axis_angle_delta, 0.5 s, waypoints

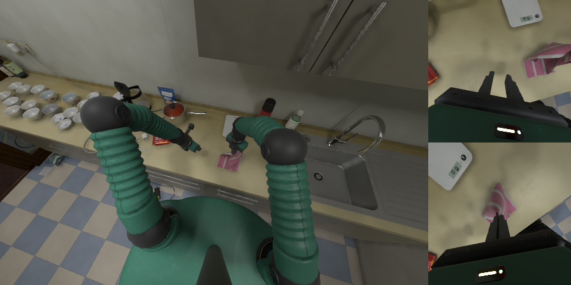R 507 2 159, 1 0 -100, -49 -87 -1, 2. L 489 228 149, 35 -17 -92, -44 -90 0, 30. Base. Camera 101 19 913, 50 13 -86, 25 -97 0

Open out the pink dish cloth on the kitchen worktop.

right position: 0.5 -2.6 11.8; rotation: 0.00 0.02 -1.00 32.0; gripper: 0.1
left position: 1.2 -4.7 6.6; rotation: -0.43 -0.51 -0.75 33.6
base: 0.0 0.0 0.0
